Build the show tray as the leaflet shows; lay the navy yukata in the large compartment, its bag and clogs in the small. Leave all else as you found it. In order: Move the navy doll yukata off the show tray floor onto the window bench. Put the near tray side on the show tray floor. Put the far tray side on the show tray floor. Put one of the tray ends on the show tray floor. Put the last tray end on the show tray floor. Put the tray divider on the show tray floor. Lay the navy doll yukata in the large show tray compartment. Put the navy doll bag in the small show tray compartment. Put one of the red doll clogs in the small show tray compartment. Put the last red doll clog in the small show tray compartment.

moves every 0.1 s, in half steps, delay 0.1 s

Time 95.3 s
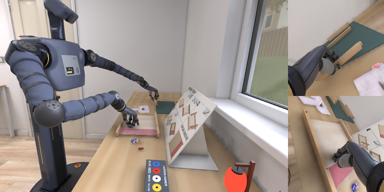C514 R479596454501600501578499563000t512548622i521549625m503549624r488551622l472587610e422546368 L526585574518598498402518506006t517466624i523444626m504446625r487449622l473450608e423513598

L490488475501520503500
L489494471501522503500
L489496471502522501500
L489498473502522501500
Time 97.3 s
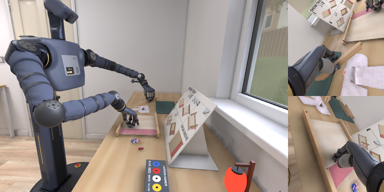C514 R479596454501600501578499563000t512548622i521549625m503549625r488551622l472587610e422546368 L511580543509599492439512578006t516466624i522444626m505446625r487449621l473449608e425513598

L489498471502522501500
L488500468502522501500
L490502469501522503500
L489500471501522503500
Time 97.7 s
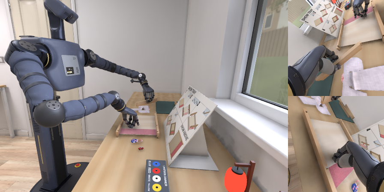C514 R479596454501600501578499563000t512548622i521549625m503549625r488551622l472587610e422546368 L508580536507599493453510588006t516466624i522444626m505446625r487449621l473449608e427517596

L489500471501522503500
L490498469502522501500e516512491
L489498471502522501500
L489498473501522503500t499466483r502507497
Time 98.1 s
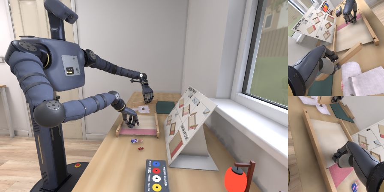C514 R479596454501600501578499563000t512548622i521549625m503549624r488551622l472587610e422546368 L506580529505600493468508594006t516466624i522444626m505446625r487449621l473449608e430521594

L489498473501522503500
L489498473501522503500
L487498470501522503500
L489500471502522501500
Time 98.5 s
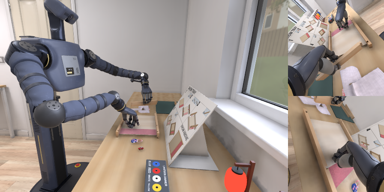C514 R479596454501600501578499563000t512548622i521549625m503549624r488551622l472587610e422546368 L503579523502600493485507599006t516466624i522445626m505446625r488449622l473449608e433524591

L487500470502522501500
L488498468501522503500
L488500468501522503500
L489508466501522503500
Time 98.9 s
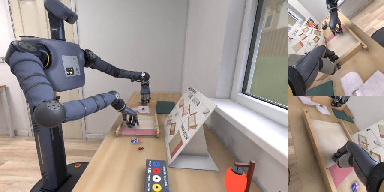C514 R479596454501600501578499563000t512548622i521549625m503549624r488551622l472587610e422546368 L500579517500600494501506600006t516466624i522445626m505446625r488449622l473449608e437528587

L490516464501520503500
L491520465500516500500
L494520470500512500500
L496516477500508500500
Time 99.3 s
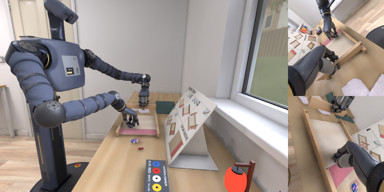C514 R479596454501600501578499563000t512548622i521549625m503549624r488551622l472587610e422546368 L497582509499600495515505599006t516466624i522445626m505446625r488449622l473449608e442532582

L500510483500504500500
L502506490
hold
hold
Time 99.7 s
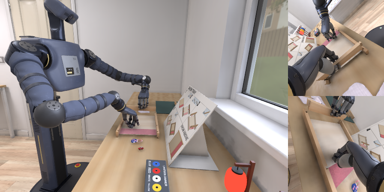C514 R479596454501600501578499563000t512548622i521549625m503549624r488551622l472587610e422546368 L497584506499600495518505598006t516466624i522445626m505446625r488449622l473449608e443535579

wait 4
L502504501
L502506501
L502508501
L502508501
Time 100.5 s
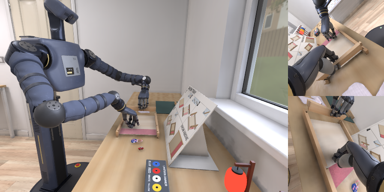C514 R479596454501600501578499563000t512548622i521549625m503549624r488551622l472587610e422546368 L497585506499600495518505598006t516466624i522445626m505446625r488449622l473449608e443535579

L502510501
L502510501500498500500
hold
hold
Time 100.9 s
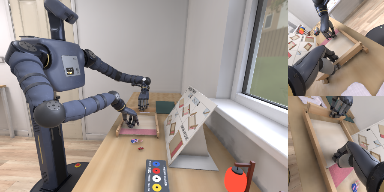C514 R479596454501600501578499563000t512548622i521549625m503549624r488551622l472587610e422546368 L497586507499600495517505598006t516466624i522445626m505446625r488449622l473449608e443535579

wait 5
L500502500
L500504500500502500500
hold
L501502498t499466484m500507496r501508496
hold
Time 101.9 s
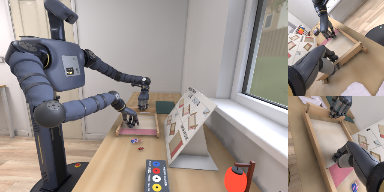C514 R479596454501600501578499563000t512548622i521549625m503549624r488551622l472587610e422546368 L496587507499600495518505598006t516466624i522445626m505446625r488449622l473449608e443536579

hold
hold
hold
L501500498498498499500
hold
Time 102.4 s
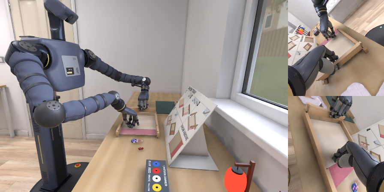C514 R479596454501600501578499563000t512548622i521549625m503549624r488551622l472587610e422546368 L496587506499600495518505598006t516466624i522445626m504446625r488449622l473449608e442536579

L501502498
hold
L503504499
hold
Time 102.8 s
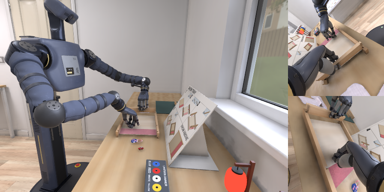C514 R479596454501600501578499563000t512548622i521549625m503549624r488551622l472587610e422546368 L496587506500600494517506598006t516466624i522445626m504446625r488449622l473449608e442536579

L502504501
L502504501
L502504501
L502506501
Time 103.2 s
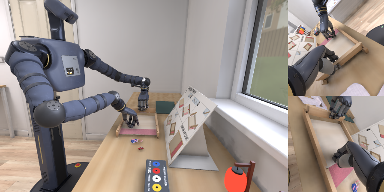C514 R479596454501600501578499563000t512548622i521549625m503549624r488551622l472587610e422546368 L496588506500600494517506598006t516466624i522445626m504446625r488449621l473449608e442536579

L503506499
L503506499
hold
L502506501
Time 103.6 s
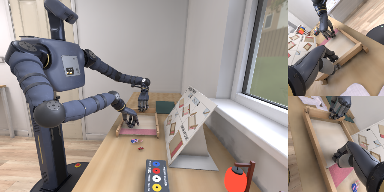C514 R479596454501600501578499563000t512548622i521549625m503549624r488551622l472587610e422546368 L496588506500600494517506598006t516466624i522445626m504446625r488449621l473449608e442536579

L502508501
L502500501
hold
hold
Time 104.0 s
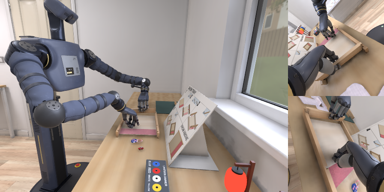C514 R479596454501600501578499563000t512548622i521549625m503549625r488551622l472587610e422546368 L496589506500600494517506598006t516466624i522445626m504446625r488449621l473449608e442536579

hold
Li497522489m500506498r501507496
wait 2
L503500499
L502496501
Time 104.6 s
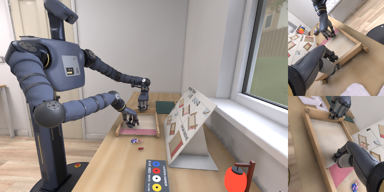C514 R479596454501600501578499563000t512548622i521549625m503549624r488551622l472587610e422546368 L496589506500600494517506598006t515466624i522444626m503446625r489449621l473449608e442536579

L500494500501500503500
L500494500502500505500
L500498500504502506500t500466484m501507497r500506496
L500500500504502506500
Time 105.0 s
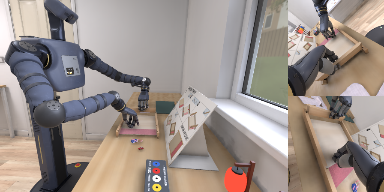C514 R479596454501600501578499563000t512548622i521549625m503549624r488551622l472587610e422546368 L496587506498600495517505598006t515466624i522444626m503446625r489449621l473449608e443536579

hold
hold
L502502501
hold
hold
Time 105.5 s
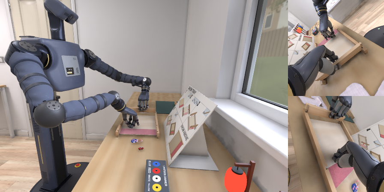C514 R479596454501600501578499563000t512548622i521549625m503549624r488551622l472587610e422546368 L496587506496600497518504598006t515466624i522444626m504446626r488449620l473449608e444536578

L502502501
L502504501
L500506500
L501508498
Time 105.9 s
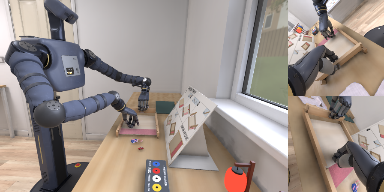C514 R479596454501600501578499563000t512548622i521549625m503549624r488551622l472587610e422546368 L496588507496600497518504598006t515466624i522444626m504446626r488449620l473449608e444536578

L503508499
L504508501
L504506501499500502500
L502504501
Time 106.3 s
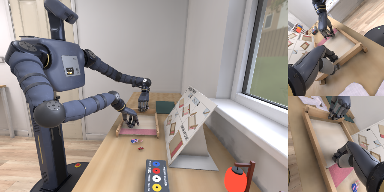C514 R479596454501600501578499563000t512548622i521549625m503549624r488551622l472587610e422546368 L496589507495600497518504598006t515466624i522444626m504446626r488449620l473449608e443537578

L503502499r501505497
hold
hold
hold
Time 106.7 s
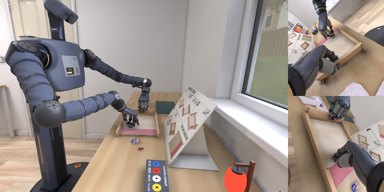C514 R479596454501600501578499563000t512548622i521549625m503549624r488551622l472587610e422546368 L496590506495600496518504598006t515466624i522444626m504446626r488448620l473448608e444537577

hold
L500502500500498500500
L499502502502496501500
L499504502
hold
L502504501
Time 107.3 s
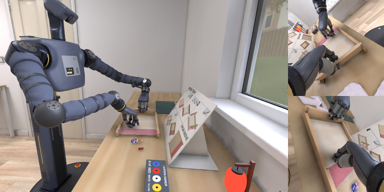C514 R479596454501600501578499563000t512548622i521549625m503549624r488551622l472587610e422546368 L496590507495600497516504599006t515466624i522445626m504446626r488448620l473448608e443537578

L503506499t501466484m501508496r501504498
hold
hold
hold
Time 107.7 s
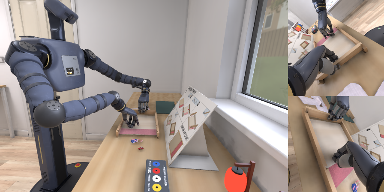C514 R479596454501600501578499563000t512548622i521549625m503549624r488551622l472587610e422546368 L496591507495600497516504599006t515466624i522445626m504446626r488448620l473448608e443537577

hold
hold
hold
hold
hold
L503502499
hold
L501502498
hold
hold
hold
L503500499
Lt502466484r500503499
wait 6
L500504500
L500506500
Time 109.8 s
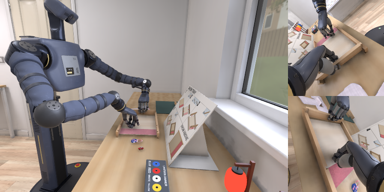C514 R479596454501600501578499563000t512548622i521549625m503549624r488551622l472587610e422546368 L496591506495600497516504599006t515466624i522444626m504446626r488448621l473448608e443537577

L503508499
L503508499
L503506499
L503506499
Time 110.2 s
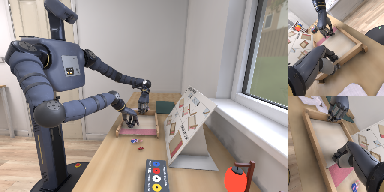C514 R479596454501600501578499563000t512548622i521549625m503549624r488551622l472587610e422546368 L496592506495600497516504599006t515466624i522444626m504446626r488447621l473448608e443538577

L502506501
L502506501
L502506501
L503506499
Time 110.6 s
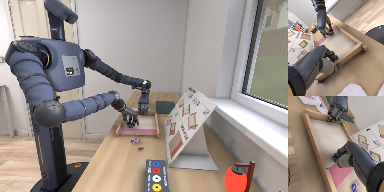C514 R479596454501600501578499563000t512548622i521549625m503549625r488551622l472587610e422546368 L496593506495600497516504599006t515466624i522445626m504446626r488447621l473448608e443538577

L503508499
L503510499
R499520497 L502512501
L502514501
hold
L504502499
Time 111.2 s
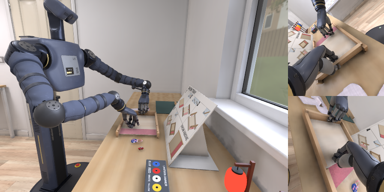C514 R479596454501600501578499563000t512548622i521549625m503549624r488551622l472587610e422546368 L496593506495600497516504599006t515466624i522445626m505446625r488448621l473448608e443539576

hold
hold
L502504501
hold
hold
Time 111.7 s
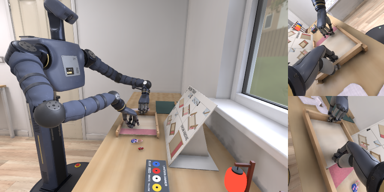C514 R479596454501600501578499563000t512548622i521548625m503549624r488551622l472587610e422546368 L496593506495600497516504599006t515466624i522445626m505446625r488448621l473448608e444539576

hold
L500502500
hold
L501500503
L501500504
R497518497
hold
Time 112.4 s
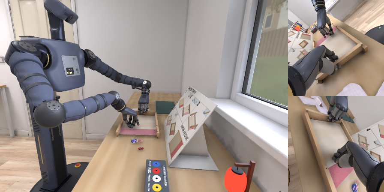C514 R479596454501600501578499563000t512548622i521548625m503549624r488551622l472587610e422546368 L496593507495600497516504599006t515466624i522445626m505446626r488447621l473448608e443538577

L502502501
L502504501
L502506501
L502508501
L502506501
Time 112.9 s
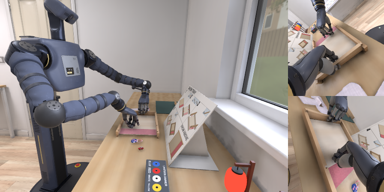C514 R479596454501600501578499563000t512548622i521548625m503549624r488551622l472587610e422546368 L496594507495600497516504599006t515466624i522445626m505446626r488447621l473448609e443538577

L502506501
L502506501
L502506501t503466484m500509495
L502506501
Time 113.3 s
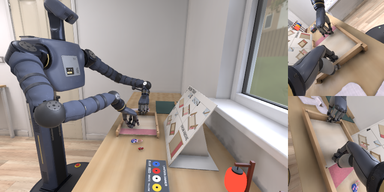C514 R479596454501600501578499563000t512548622i521548625m503549624r488551622l472587610e422546368 L496595507495600497516504599006t515466624i522445626m504446626r488447621l473448609e443539577

L500506500
L500508500
L500510500
L500512500
L500514500
L500516500
L500518500
R497520497 L503502499
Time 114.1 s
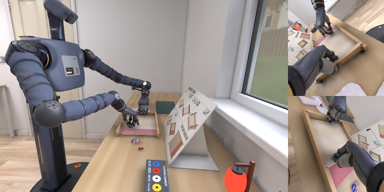C514 R479596454501600501578499563000t512548622i521549625m503549624r488551622l472587610e422546368 L496595507495600497516504599006t515466624i522445625m504446625r488448621l473448608e443539576

L502500501
hold
hold
hold
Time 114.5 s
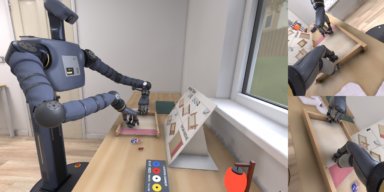C514 R479596454501600501578499563000t512548622i521548625m503549624r488551622l472587610e422546368 L496595507495600497516504599006t515466624i522445625m504446625r488448621l473448608e443539576

L503500499
hold
L501500498500498500500
L501500498
L501500496
hold
